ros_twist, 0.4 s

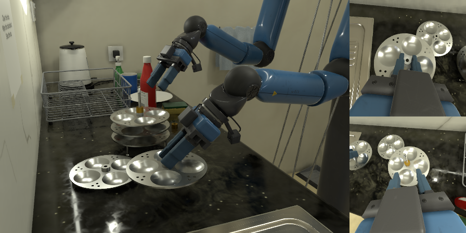R 594 -26 181, 63 32 -71, 45 -89 0, 46. L 636 299 93, 70 -5 -71, -7 -100 0, 21. Base. Camera 772 909 403, -23 -92 -32, -97 24 0

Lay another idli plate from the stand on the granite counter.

right_twist: {linear: {x: 0.005, y: 0.003, z: 0.000}, angular: {x: 0.00, y: 0.00, z: 0.00}}
right_gripper: {position: 0.046}
left_twist: {linear: {x: 0.000, y: 0.025, z: -0.039}, angular: {x: -0.01, y: 0.00, z: 0.03}}
left_gripper: {position: 0.012}
cmd_vel: {linear: {x: 0.000, y: 0.000}, angular: {z: 0.000}}
